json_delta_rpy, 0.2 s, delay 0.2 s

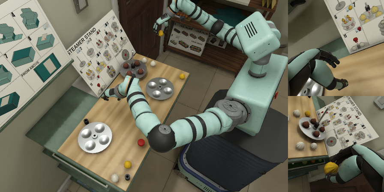R 643 -146 1012, 0 0 -100, 70 71 0, 27, tips 12 18 105, 20 57 105, 6 57 106. L 592 360 946, 11 -16 -98, -86 -51 -1, 42, tips 12 -12 104, 20 -67 105, 6 -67 105. Base. Camera 125 767 1795, 33 -49 -81, -81 -58 1

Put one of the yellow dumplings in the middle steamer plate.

{"right": {"position": {"x": -0.1, "y": 0.3, "z": 0.1}, "grip": 0.15}, "left": {"position": {"x": -8.8, "y": 47.5, "z": -4.4}, "rotation": {"roll": 1.0, "pitch": 0.8, "yaw": -4.3}}}
